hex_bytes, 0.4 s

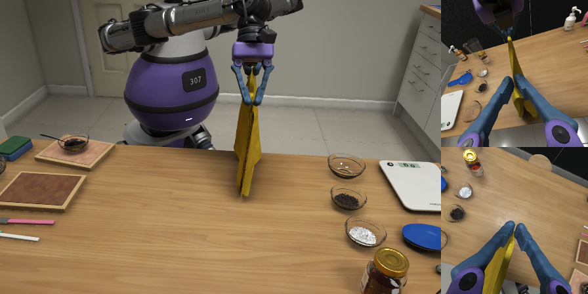R 77 318 710, 2 84 -55, -100 0 -4, 2. L 90 316 902, -6 46 -88, -100 0 7, 3. Camera 1356, 1 53 85, 100 -2 0

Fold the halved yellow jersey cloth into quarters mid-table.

89B58C77C9FC9D75B5F418A25937A4803684805F23
